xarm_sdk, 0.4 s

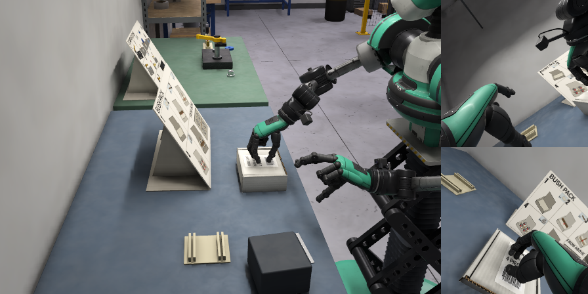R 500 1 76, 7 0 -100, 100 -2 7, 17, tips 15 30 125, 24 62 125, 6 62 125, -10 40 66, -21 39 60. L 423 237 140, 86 -14 -50, -49 7 -87, 96, tips 15 12 123, 24 -104 125, 6 -106 126, -10 -40 66, -22 -39 60. Base. Camera 712 1135 717, -6 -88 -47, -100 8 -1
right.set_servo_cartesian([500.1, 0.7, 76.2, 175.8, 0.2, 89.1])
right.set_gripper_position(150)
right.move_thumb(15.0, 29.7, 125.1)
right.move_index(23.7, 61.7, 125.5)
right.move_middle(6.2, 61.6, 125.1)
right.move_ring(-9.7, 40.0, 66.4)
right.move_little(-21.4, 39.1, 59.7)
left.set_servo_cartesian([423.3, 237.5, 139.9, -120.0, -0.2, -99.0])
left.set_gripper_position(850)
left.move_thumb(14.7, 12.1, 123.0)
left.move_index(23.6, -103.7, 125.0)
left.move_middle(6.4, -106.3, 125.7)
left.move_ring(-9.6, -40.3, 65.8)
left.move_little(-21.5, -38.9, 59.5)
base.move(0.0, 0.0, 0.0)

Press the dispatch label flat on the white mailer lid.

right.set_servo_cartesian([496.6, -26.2, 135.9, 174.1, -0.1, 89.1])
right.set_gripper_position(588)
right.move_thumb(15.1, 3.7, 124.7)
right.move_index(23.7, 90.0, 125.6)
right.move_middle(6.2, 89.8, 125.2)
right.move_ring(-9.7, 40.0, 66.5)
right.move_little(-21.3, 39.2, 59.4)
left.set_servo_cartesian([422.8, 237.5, 140.4, -119.9, -0.2, -99.0])
left.move_thumb(14.8, 12.2, 123.4)
left.move_index(23.7, -105.9, 124.8)
left.move_middle(6.3, -106.5, 125.7)
left.move_ring(-9.6, -40.3, 65.9)
left.move_little(-21.4, -38.9, 59.6)
base.move(0.2, 0.0, 0.0)
